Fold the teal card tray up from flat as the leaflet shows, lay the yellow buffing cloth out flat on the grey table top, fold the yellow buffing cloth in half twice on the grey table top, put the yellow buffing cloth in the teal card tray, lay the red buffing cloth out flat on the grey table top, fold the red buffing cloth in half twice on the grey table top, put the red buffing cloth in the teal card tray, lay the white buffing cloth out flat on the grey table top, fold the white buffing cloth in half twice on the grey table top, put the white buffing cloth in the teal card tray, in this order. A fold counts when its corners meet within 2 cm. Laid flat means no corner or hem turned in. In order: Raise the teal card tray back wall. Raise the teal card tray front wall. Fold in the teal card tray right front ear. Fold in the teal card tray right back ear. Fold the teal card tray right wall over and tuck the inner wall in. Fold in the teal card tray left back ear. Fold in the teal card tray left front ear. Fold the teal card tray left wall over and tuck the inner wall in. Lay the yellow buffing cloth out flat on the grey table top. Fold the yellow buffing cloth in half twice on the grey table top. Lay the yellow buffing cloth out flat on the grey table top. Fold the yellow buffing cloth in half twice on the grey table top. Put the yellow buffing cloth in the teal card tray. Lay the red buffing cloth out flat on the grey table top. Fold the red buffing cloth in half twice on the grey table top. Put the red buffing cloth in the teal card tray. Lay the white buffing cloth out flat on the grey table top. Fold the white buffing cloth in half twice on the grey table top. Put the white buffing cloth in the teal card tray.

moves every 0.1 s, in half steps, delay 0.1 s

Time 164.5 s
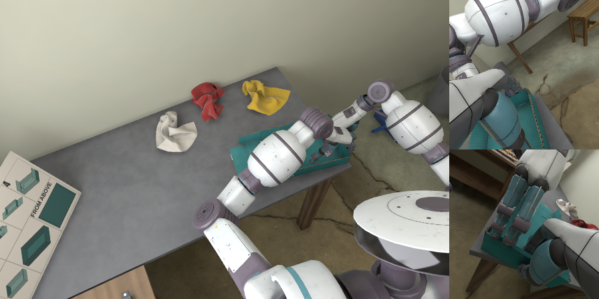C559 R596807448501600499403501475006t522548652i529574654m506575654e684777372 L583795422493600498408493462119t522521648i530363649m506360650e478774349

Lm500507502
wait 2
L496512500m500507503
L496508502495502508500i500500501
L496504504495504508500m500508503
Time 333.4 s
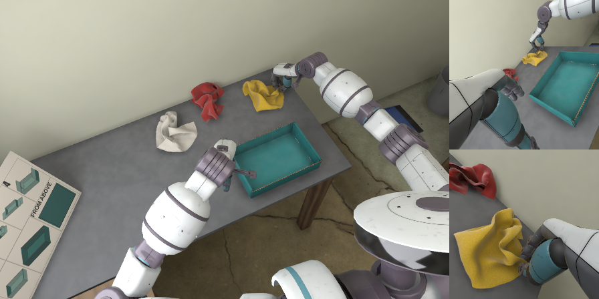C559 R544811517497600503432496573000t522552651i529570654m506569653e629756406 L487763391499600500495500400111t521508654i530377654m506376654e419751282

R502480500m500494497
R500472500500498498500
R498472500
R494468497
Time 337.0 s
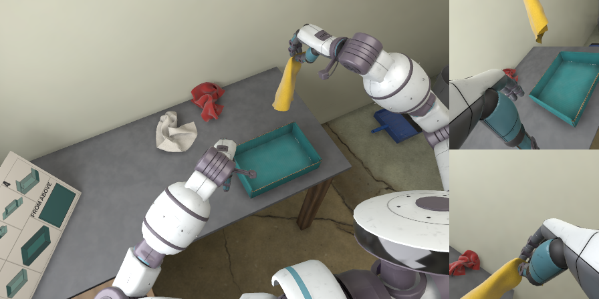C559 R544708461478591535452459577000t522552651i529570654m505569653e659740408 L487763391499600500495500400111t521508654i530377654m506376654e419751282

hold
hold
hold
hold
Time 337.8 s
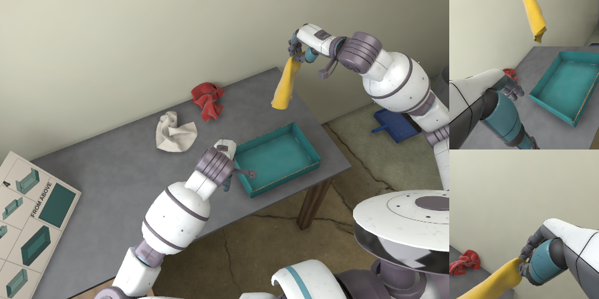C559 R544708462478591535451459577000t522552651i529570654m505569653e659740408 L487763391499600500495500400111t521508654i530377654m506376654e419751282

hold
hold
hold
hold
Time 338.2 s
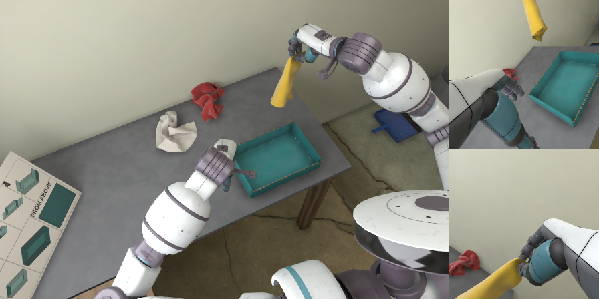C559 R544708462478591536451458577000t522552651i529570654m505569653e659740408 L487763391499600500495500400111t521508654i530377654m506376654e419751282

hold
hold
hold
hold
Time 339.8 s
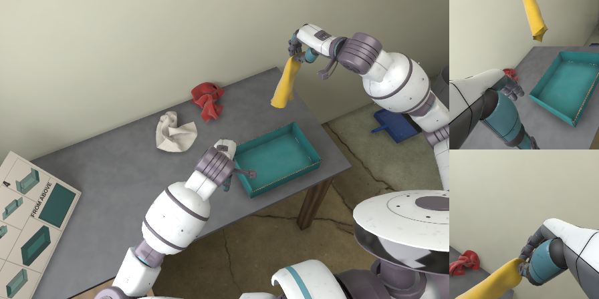C559 R544708462478591536451458577000t522552651i529570654m505569653e659740408 L487763391499600500495500400111t521508654i530377654m506376654e419751282

hold
hold
hold
hold
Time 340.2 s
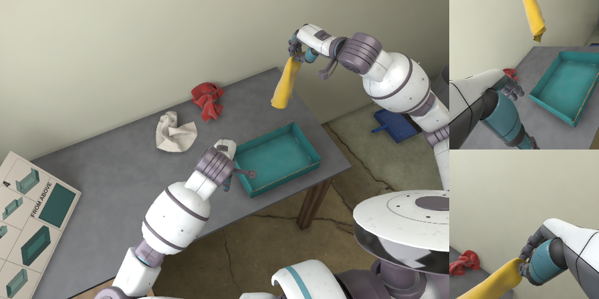C559 R544708462478591536451458577000t522552651i529570654m505569653e659740408 L487763391499600500495500400111t521508654i530377654m506376654e419751282

hold
hold
hold
hold
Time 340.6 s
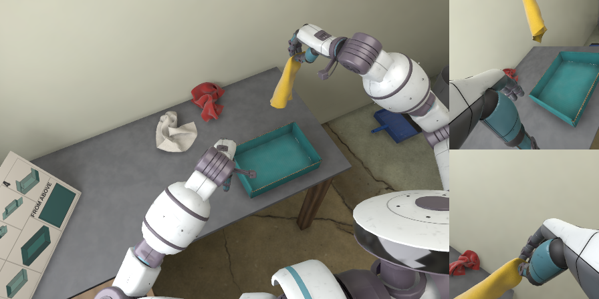C559 R544708462478591536451458577000t522552651i529570654m505569653e659740408 L487763391499600500495500400111t521508654i530377654m506376654e419751282

hold
hold
hold
hold
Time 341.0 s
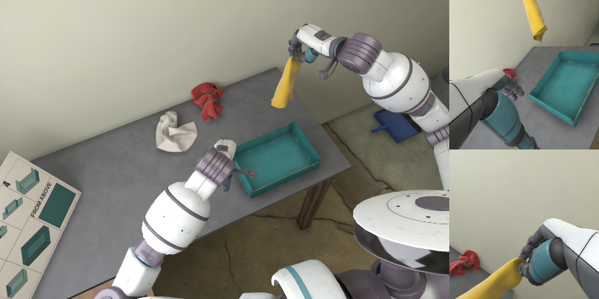C559 R544708462478591536451458577000t522552651i529570654m505569653e659740408 L487763391499600500495500400111t521508654i530377654m506376654e419751282

hold
hold
hold
hold
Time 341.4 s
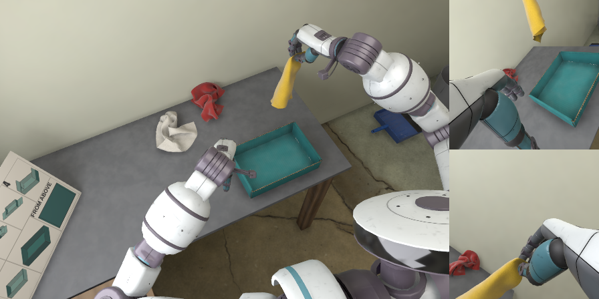C559 R544708462478591536451458577000t522552651i529570654m505569653e659740408 L487763391499600500495500400111t521508654i530377654m506376654e419751282

hold
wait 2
B500502502
B500507505
B500513509
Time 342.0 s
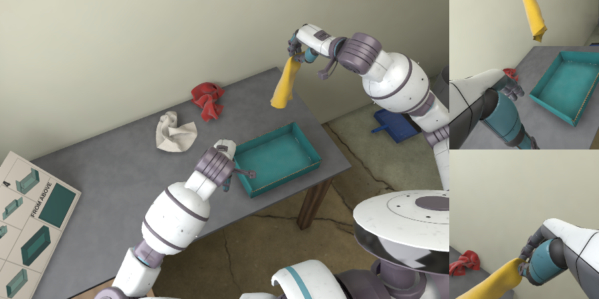C559 R543708462478591535451458577000t522552651i529570654m505569653e658740408 L487763391499600500495500400111t521508654i530377654m506376654e419751282

B499519514
B499524518
B499528521
B499532523
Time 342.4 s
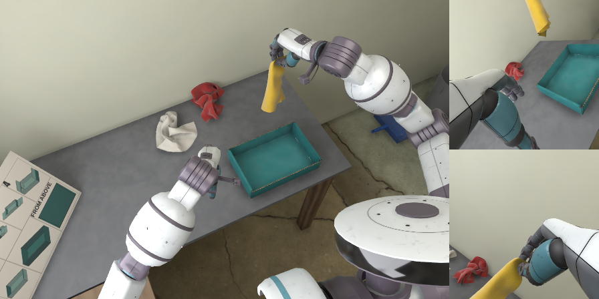C559 R526708457476591534448458574000t522552651i529570654m505569653e646740408 L473763384499600500500500400111t521508654i530377654m506376654e411751273

R500500500 B498535525
B498536527
B498537528
B498537527
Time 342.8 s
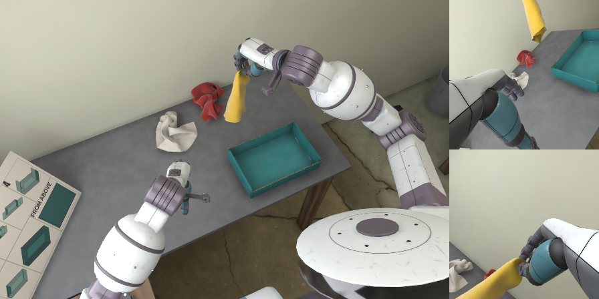C559 R498708447474591533442458570000t522552651i529570654m505569653e622740408 L450763370499600500507500400111t521508654i530377654m506376654e398751256

B498535526
B499533524
B499530522
B499526519
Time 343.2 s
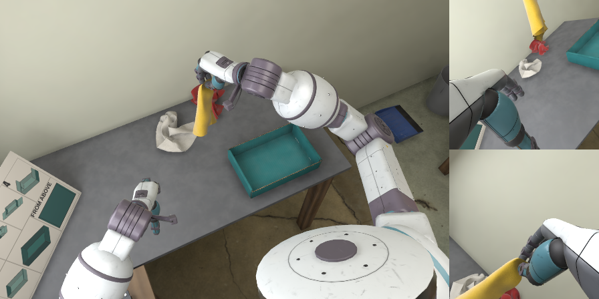C559 R471708434472591531437458566000t522552651i529570654m505569653e597740405 L429763354499600500515500401111t521508654i530377654m506376654e385751236

B499521516
B499516513
B500511508
hold
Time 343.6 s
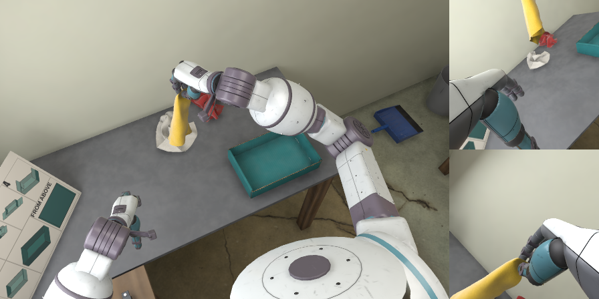C559 R455708426471591529434458563000t522552651i529570654m505569653e581740402 L417763344500600500519500402111t521508653i530377654m506376654e378751223

hold
hold
hold
hold
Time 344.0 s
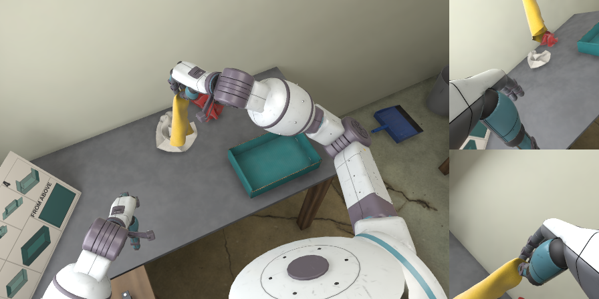C559 R455708427470591529434458563000t522552651i529570654m505568653e579740402 L417763345499600500519500402111t521508654i530377654m506376654e377751222

hold
hold
hold
hold
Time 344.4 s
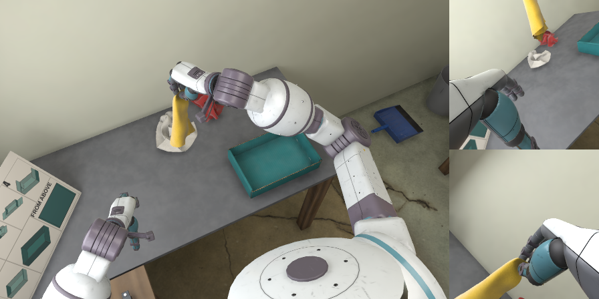C559 R455708426470591529434458563000t522552651i529570654m505568653e579740402 L417763344499600500519500402111t521508654i530377654m506376654e377751222

hold
hold
hold
Lt500501499i500498500m500499500
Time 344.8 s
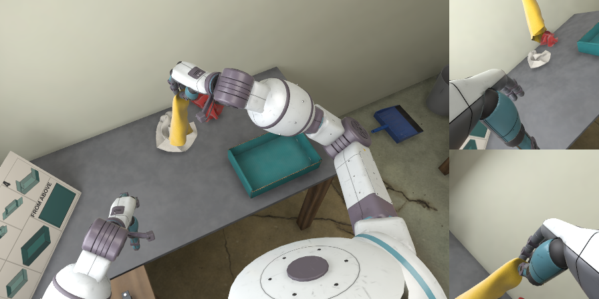C559 R455708426470591529434458563000t522552651i529570654m505568653e579740402 L417763344499600500519500402111t521508654i530377654m506376654e377751222

Lt500503499i500496500m500497500
Lt500505499i500496500m500495500
Lt501505499i500497499m500494500
Lt501503499m500496500
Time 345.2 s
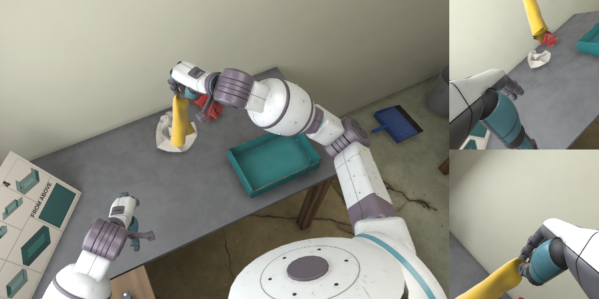C559 R455708426470591529434458563000t522552651i529570654m505568653e579740402 L417763344499600500519500402119t521512652i530372654m506372655e377751222

hold
hold
hold
hold
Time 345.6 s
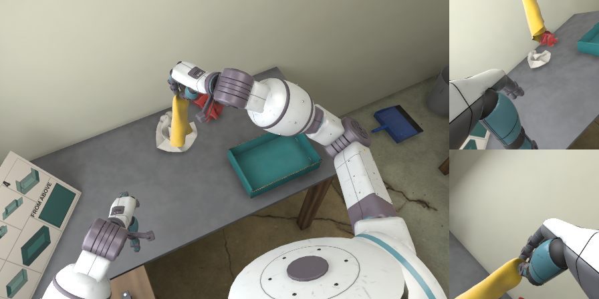C559 R455708426470591529434458563000t522552651i529570654m505568653e579740402 L417763344499600500519500402119t522514652i530375655m506370655e377751222

hold
hold
hold
hold
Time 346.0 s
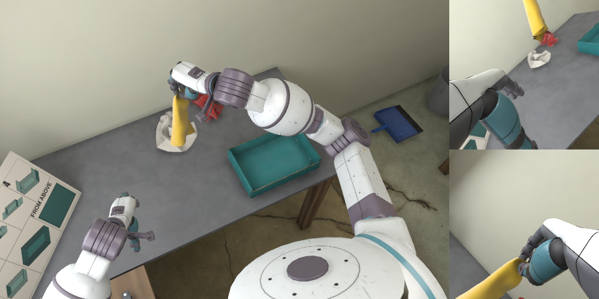C559 R455708426470591529434458563000t522552651i529570654m505568653e579740402 L417763344499600500519500402119t522514652i530375655m506370655e377751222

hold
hold
hold
hold
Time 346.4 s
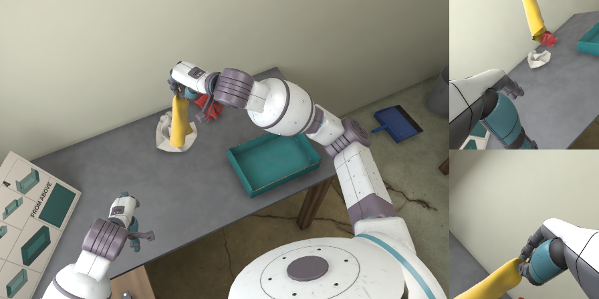C559 R455708426470591529434458563000t522552651i529570654m505568653e579740402 L417763344499600500519500402119t522514652i530375655m506370655e377751222

hold
hold
hold
hold
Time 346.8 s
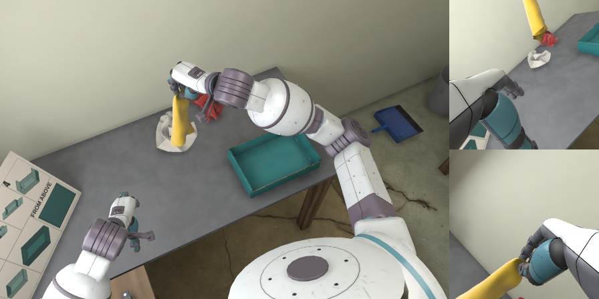C559 R455708426470591529434458563000t522552651i529570654m505568653e579740402 L417763344499600500519500402119t522514652i530375655m506370655e377751222

hold
hold
hold
hold
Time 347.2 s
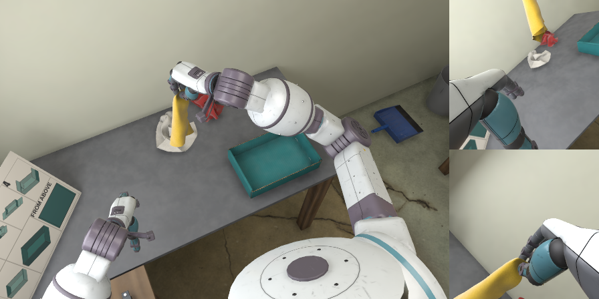C559 R455708426470591529434458563000t522552651i529570654m505568653e579740402 L417763344499600500519500402119t522514652i530375655m506370655e377751222

hold
hold
hold
hold
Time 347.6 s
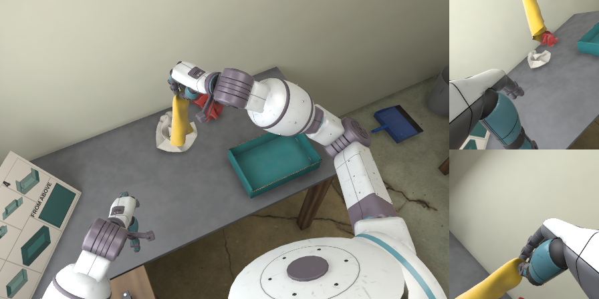C559 R455708426470591529434458563000t522552651i529570654m505568653e579740402 L417763344499600500519500402119t522514652i530375655m506370655e377751222

hold
hold
hold
hold
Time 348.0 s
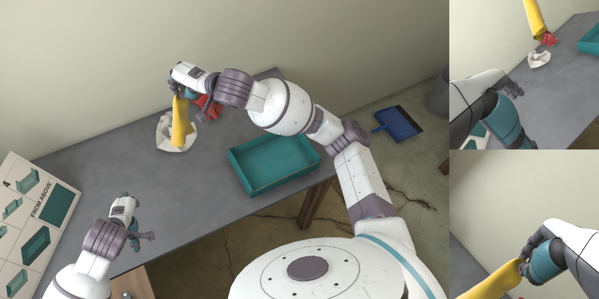C559 R455708426470591529434458563000t522552651i529570654m505568653e579740402 L417763344499600500519500402119t522514652i530375655m506370655e377751222

hold
hold
hold
hold
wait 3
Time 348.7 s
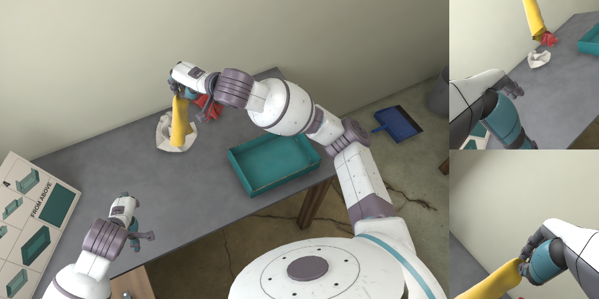C559 R455708426470591529434458563000t522552651i529570654m505568653e579740402 L417763344499600500519500402119t522514652i530375655m506370655e377751222

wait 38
R507508486500504500500 L491502497500504500500t500496502i500499500m500504500
R514518467502508501500 L481506493500508500500t499492502m500502500
R524530445501512503500 L469508487500514500500t500491502i500502500m500504500
R532536429503514503500 L460510481500516500500t500494501i500504500m500506500
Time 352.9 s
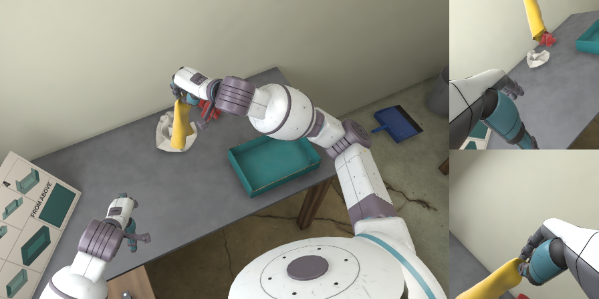C559 R458711420471590531438457566000t522552651i529570654m505568653e581743401 L413764343499600499514499401113t521508653i530375655m506373655e376749217

R534542423504516501500 L456512482501518498500t500494500i500507500m500509500
R533542427502518501500e506524489 L455514484501518498500t500493500i500508500m500510500
R532540429502518501500 L455514484500518500500i500510500m500511500
R531540426502518501500 L455514484500518500500t500495499i500510500m500511500
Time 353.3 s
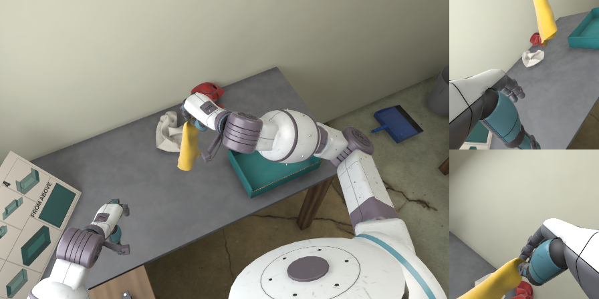C559 R464719407472589536446454571000t522552651i529570654m505569653e583748398 L405767340500600499502499400095t522499654i530384655m506383654e376744209

R530544424502516501500 L457514484501518498500t500493499i500509499m500511500
R528548427500516500500e483528489 L457514484501518498500t500491500i500509500m500510500
R526556433499516497500 L464514487500516500500t500490500i500510500m500510500
R524562439499516497500 L476508491500510500500t500489500i500511500m500511500
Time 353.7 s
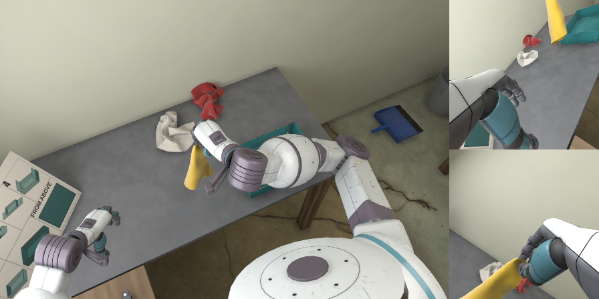C559 R471728391475588541456452576000t522552651i529570654m505569653e582755396 L396770336500600500488500401073t522491653i530397655m506397655e376739202

R522564444499514497500 L487502495500504500500t500490500i500504500m500505500
R514544462499510497500 Lt500492500i500504500m500504500
R505520485 Lt500499500i500504500
Lt500493499i500510499m500506499
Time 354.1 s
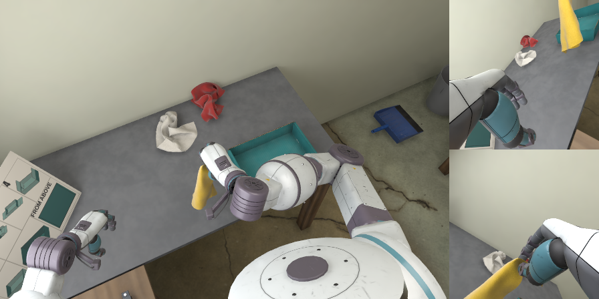C559 R474738382479588542462453579000t522552651i529570654m505569653e579762392 L394770336500600500485500401053t521479654i530405655m506406655e376738200

Lt500499500i500501500m500501500
Lt500496500i500501500m500501500
Lt500501500i500496500m500498500
hold
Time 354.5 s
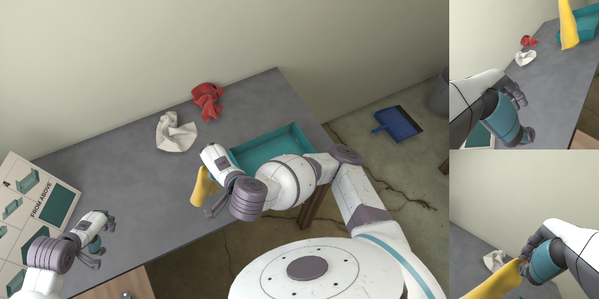C559 R474739382480589542462453580000t522552651i529570654m505569653e578762392 L394770336500600500485500401047t522476653i530409655m506408654e376738200

Lm500499500
hold
hold
hold
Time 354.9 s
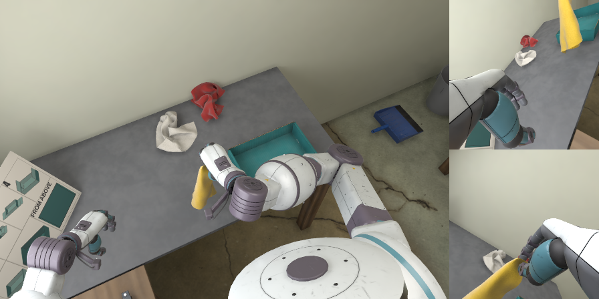C559 R474739382480589542462454580000t522552651i529570654m505569653e578762392 L394770336500600500485500401050t521477653i530407654m506407654e376738200

hold
hold
hold
hold
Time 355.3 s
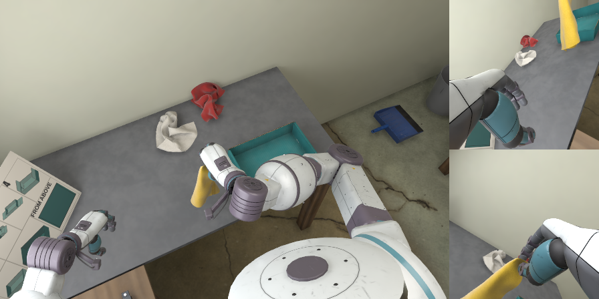C559 R474739382480589542462454580000t522552651i529570654m505569653e578762392 L394770336500600500485500401050t521477653i530407654m506407654e376738200

hold
hold
hold
hold
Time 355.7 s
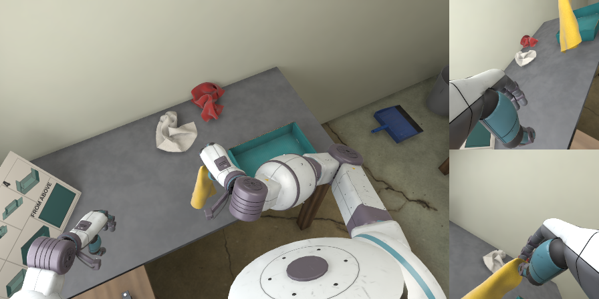C559 R474739382480589542462454580000t522552651i529570654m505569653e578762392 L394770336500600500485500401050t521477653i530407654m506407654e376738200

hold
hold
hold
hold
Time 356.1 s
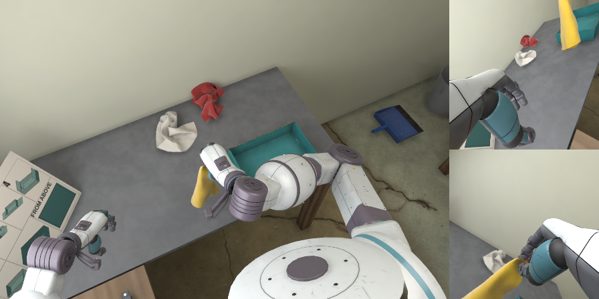C559 R474739382480589542462454580000t522552651i529570654m505569653e578762392 L394770336500600500485500401050t521477653i530407654m506407654e376738200

E509499
E530495
E560490
E592484
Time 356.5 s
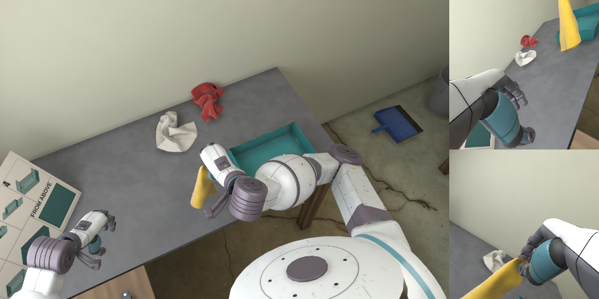C559 R474739382480589542462454580000t522552651i529570654m505569653e578762392 L394770336500600500485500401050t521477653i530407654m506407654e376738200

E621479
E643475
E657473
E661472
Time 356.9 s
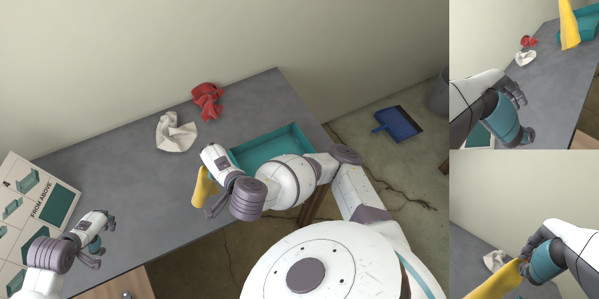C559 R474739382480589542462454580000t522552651i529570654m505569653e578762392 L394770336500600500485500401050t521477653i530407654m506407654e376738200

E655473
E640476
E616480
E585486
